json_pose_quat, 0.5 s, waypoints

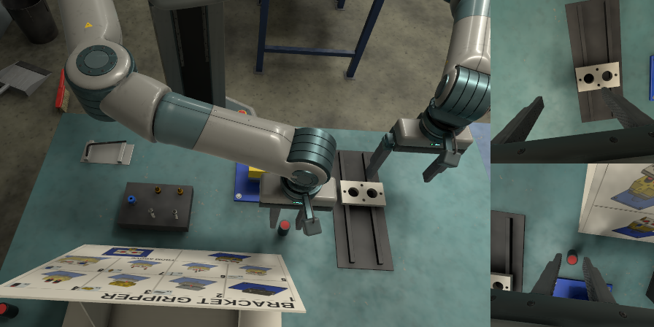R 715 39 57, 0 0 -100, -34 -94 0, 42. L 689 313 83, 0 0 -100, -34 -94 0, 116. Base. Camera 946 -146 756, -48 18 -86, 29 95 3
{"right": {"position": [0.715, 0.039, 0.057], "rotation": [0.001, -0.985, 0.175, 0.000], "gripper": 0.042}, "left": {"position": [0.689, 0.313, 0.083], "rotation": [0.000, 0.985, -0.173, 0.001], "gripper": 0.116}, "base": [0.000, 0.000, 0.000]}

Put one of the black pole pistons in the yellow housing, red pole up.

{"right": {"position": [0.716, 0.040, 0.044]}}
